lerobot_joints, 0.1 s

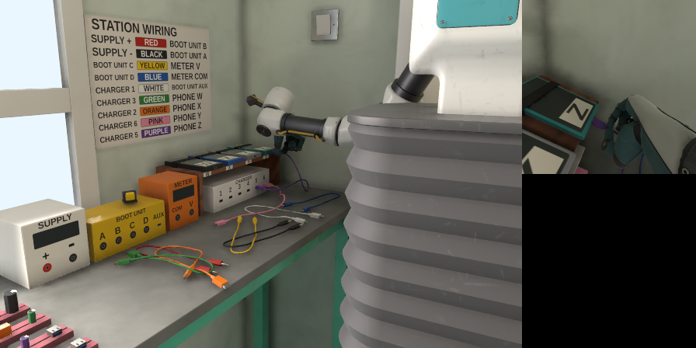R joints 24 12 70 -33 -82 98, 523 -457 107, 26 -13 -96, -11 -99 10, 0, tips 17 38 105, 20 52 107, 6 44 71, -10 41 63, -21 39 57. Torso joints 434. Base. Camera -52 734 361, 46 -86 -23, -88 -48 0
{"j1.pos": 24.5, "j2.pos": 12.2, "j3.pos": 69.6, "j4.pos": -32.9, "j5.pos": -81.8, "j6.pos": 98.4, "grip.pos": 0, "thumb_x.pos": 17.1, "thumb_y.pos": 38.4, "thumb_z.pos": 105.1, "index_x.pos": 19.7, "index_y.pos": 51.5, "index_z.pos": 106.7, "middle_x.pos": 5.9, "middle_y.pos": 43.5, "middle_z.pos": 70.9, "ring_x.pos": -9.6, "ring_y.pos": 40.6, "ring_z.pos": 62.9, "little_x.pos": -20.6, "little_y.pos": 39.0, "little_z.pos": 56.6, "t1.pos": 433.6, "forward.pos": 0.0, "left.pos": 0.0, "turn_left.pos": 0.0}

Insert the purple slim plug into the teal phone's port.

{"j1.pos": 25.4, "j2.pos": 12.0, "j3.pos": 68.2, "j4.pos": -33.2, "j5.pos": -81.8, "j6.pos": 98.9, "grip.pos": 0, "thumb_x.pos": 20.1, "thumb_y.pos": 56.4, "thumb_z.pos": 94.1, "index_x.pos": 22.6, "index_y.pos": 34.5, "index_z.pos": 94.7, "middle_x.pos": 5.9, "middle_y.pos": 43.5, "middle_z.pos": 68.7, "ring_x.pos": -9.6, "ring_y.pos": 40.7, "ring_z.pos": 60.6, "little_x.pos": -20.7, "little_y.pos": 38.9, "little_z.pos": 54.3, "t1.pos": 433.6, "forward.pos": 0.0, "left.pos": 0.0, "turn_left.pos": 0.0}
